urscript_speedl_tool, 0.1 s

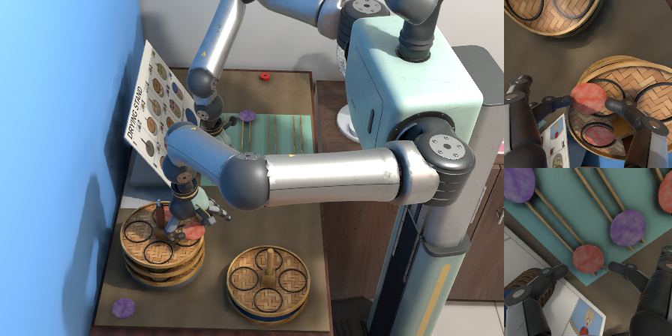R -70 1286 1294, 7 100 7, 81 -1 -59, 57, tips 0 -38 135, 23 102 129, 0 37 136, -23 103 129. L -112 1207 991, 8 99 6, -79 10 -61, 46, tips 0 33 131, 23 -87 141, 0 -30 132, -23 -85 142. Camera 1332, 2 71 71, 100 -2 0

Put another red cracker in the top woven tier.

speedl(in_tool([0.000, 0.000, 0.000, 0.00, 0.00, 0.00]), a=5) # right
rq_move(140) # right
set_thumb([0.000, 0.000, 0.000]) # right
set_index([0.000, 0.000, 0.000]) # right
set_middle([0.000, 0.000, 0.000]) # right
set_ring([0.000, 0.000, 0.000]) # right
speedl(in_tool([-0.001, 0.002, -0.010, 0.00, 0.00, 0.00]), a=5) # left
rq_move(193) # left
set_thumb([0.000, 0.000, 0.000]) # left
set_index([0.000, 0.016, 0.002]) # left
set_middle([0.000, 0.000, 0.000]) # left
set_ring([0.000, 0.013, 0.003]) # left
